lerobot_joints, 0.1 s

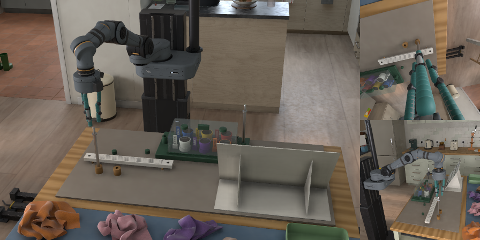R joints 16 -7 52 44 -31 102 -71, 690 -116 262, 0 0 -100, 51 -86 0, 34. Torso joints 878. Base. Camera 2205 544 1141, -86 -17 -48, -19 98 -2
{"j1.pos": 15.8, "j2.pos": -7.0, "j3.pos": 51.9, "j4.pos": 43.7, "j5.pos": -31.3, "j6.pos": 101.5, "j7.pos": -71.0, "grip.pos": 26, "t1.pos": 878.3, "forward.pos": 0.0, "left.pos": 0.0, "turn_left.pos": 0.0}

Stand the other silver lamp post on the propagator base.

{"j1.pos": 16.8, "j2.pos": -8.1, "j3.pos": 51.3, "j4.pos": 49.0, "j5.pos": -28.6, "j6.pos": 95.2, "j7.pos": -68.2, "grip.pos": 26, "t1.pos": 878.2, "forward.pos": 0.0, "left.pos": 0.2, "turn_left.pos": 0.0}
